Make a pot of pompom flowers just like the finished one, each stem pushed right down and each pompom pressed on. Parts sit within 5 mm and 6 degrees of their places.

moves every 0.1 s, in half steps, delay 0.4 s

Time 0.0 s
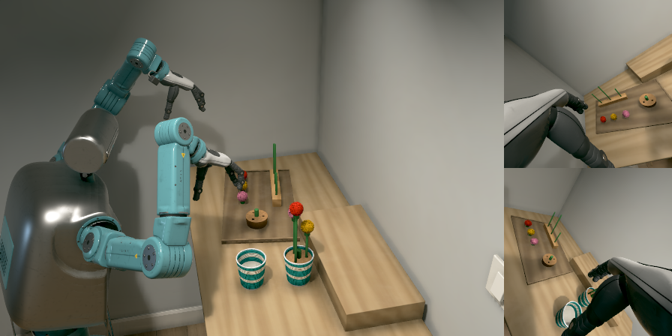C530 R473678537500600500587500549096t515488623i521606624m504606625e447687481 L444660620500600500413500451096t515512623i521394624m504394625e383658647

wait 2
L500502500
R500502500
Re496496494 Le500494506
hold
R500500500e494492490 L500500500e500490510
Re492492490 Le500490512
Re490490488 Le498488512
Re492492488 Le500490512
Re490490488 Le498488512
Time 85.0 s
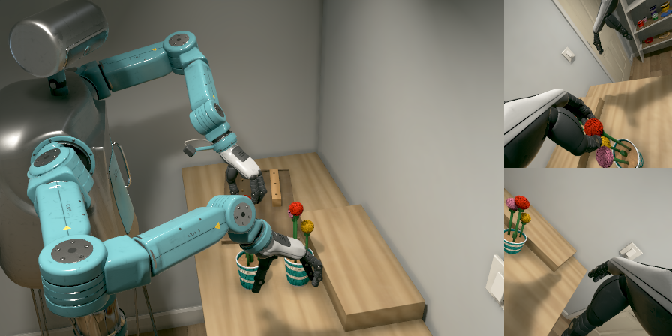C530 R511678449500600500598500522096t515488623i521606624m504606625e432624396 L491678523501600498413501549025t515474624i524433625m507435625e450609604

L500506500
hold
hold
hold
hold
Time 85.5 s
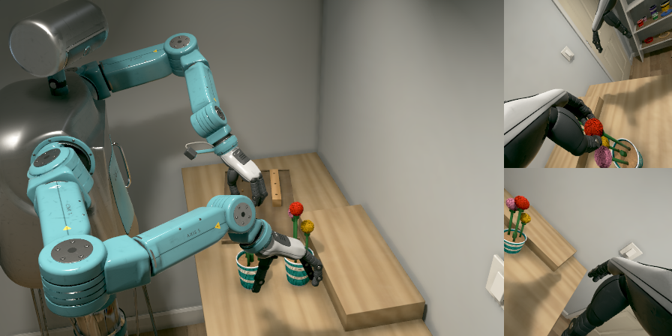C530 R511678449500600500598500522096t515488623i521606624m504606625e432624396 L491679523501600498413501549025t515474624i524433625m507435625e450611603

hold
L500514500
L501526502e503512497
L501532502501500502500e503514497
L502528501e503514497
L500520500e502512499
Le500504500
hold
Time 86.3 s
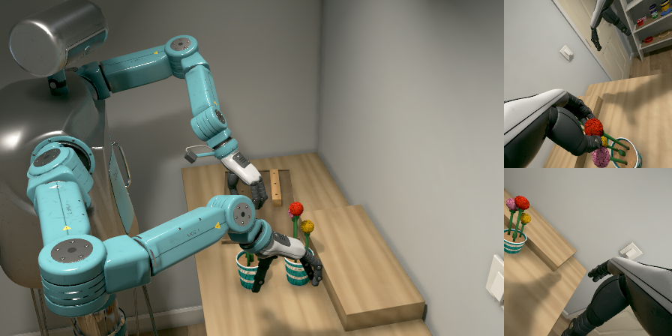C530 R511678449500600500598500522096t515488623i521606624m504606625e432624396 L492683523500600498413501549025t515474624i524433625m507435625e451613603

L501506502
hold
hold
Lt501489498i500505499m499504499
Lt500496500i500502500m500501500
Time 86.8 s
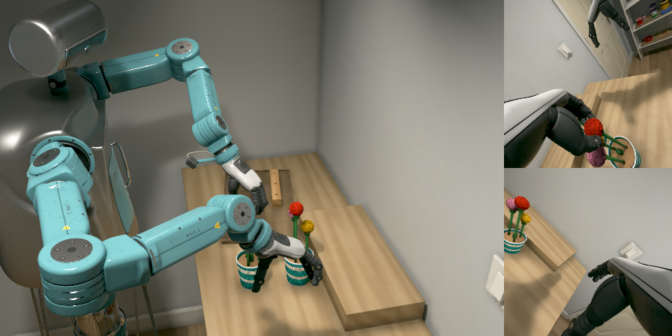C530 R511678449500600500598500522096t515488623i521606624m504606625e432624396 L492685523500600498413501549025t515474624i524433625m507435624e451614603

Lt500501500i500499500m500499500
Lt500501500i499499500
Lt500502500i500498500m500498500
Lt500503500i500497500m500497500
Lt500506500i500494500m500493500
Lt500507500i500492500m500490500
Li500493500
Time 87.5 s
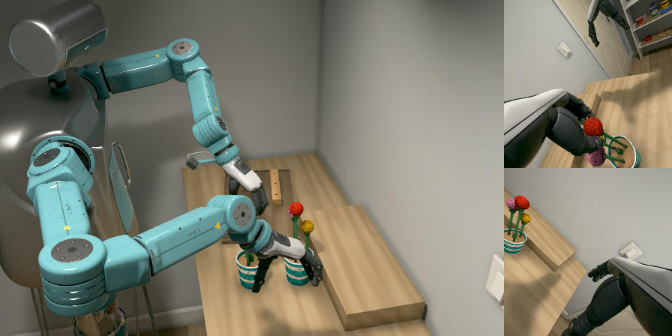C530 R511678449500600500598500522096t515488623i521606624m504606625e432624396 L492686523500600498413501549028t515476625i524432625m507434625e451614603

Lm500494501
hold
hold
hold
hold
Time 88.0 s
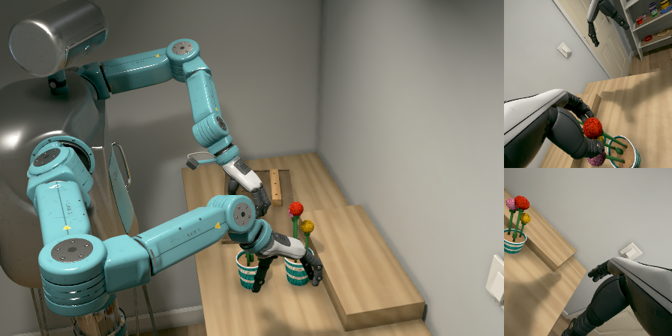C530 R511678449500600500598500522096t515488623i521606624m504606625e432624396 L492686523500600498413501549046t515483625i524423625m507423625e451614603

L502482499
L501462498
L498438492
L490424484e490452494
L471440462e495456474
L453464440e502470454
L449484433e505484449
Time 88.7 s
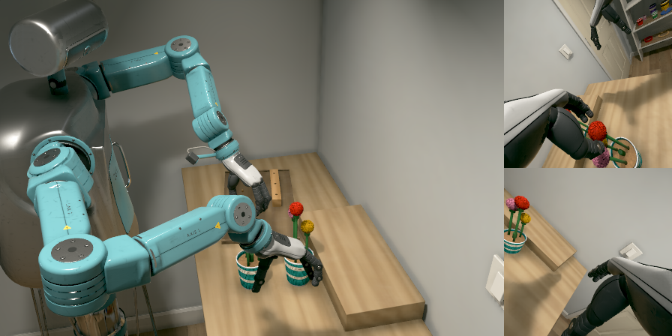C530 R511678449500600500598500522096t515488623i521606624m504606625e432624396 L492679522500600498413501549046t515484625i524422625m507422626e450610603

L453496440
L466502455e507512465
L477500469e509522479
L490500484498500501500e506520492
hold
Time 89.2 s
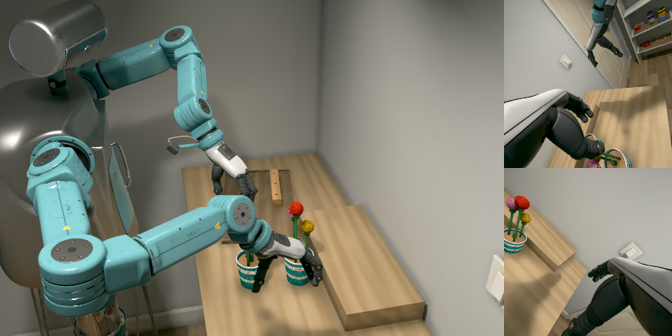C530 R511679449500600500598500522096t515488623i521606624m504606625e432625396 L481670509500600498413501549046t515484625i524422625m507422626e450603593

hold
hold
hold
hold
hold
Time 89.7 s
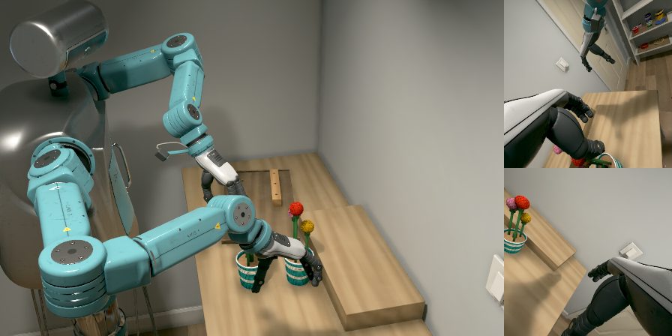C530 R511678449500600500598500522096t515488623i521606624m504606625e432625396 L478670505500600498413501549046t515484625i524422625m507422626e451606590

hold
hold
hold
hold
hold
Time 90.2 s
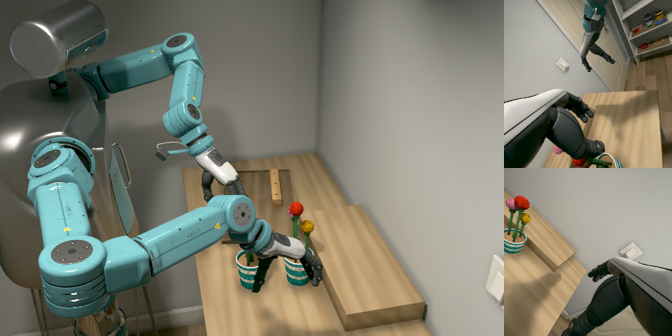C530 R511678449500600500598500522096t515488623i521606624m504606625e432625396 L478670505500600498413501549046t515484625i524422625m507422626e451606590

hold
hold
hold
hold
hold
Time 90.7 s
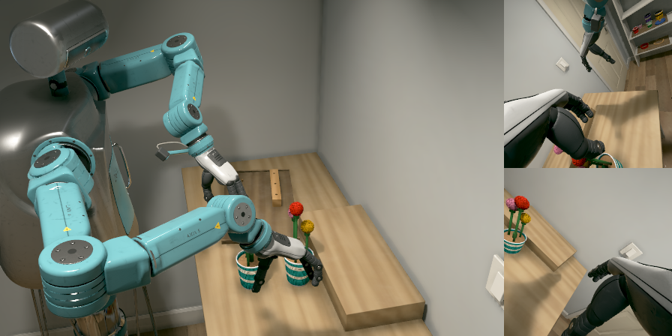C530 R511678449500600500598500522096t515488623i521606624m504606625e432625396 L478670505500600498413501549046t515484625i524422625m507422626e451606590

done
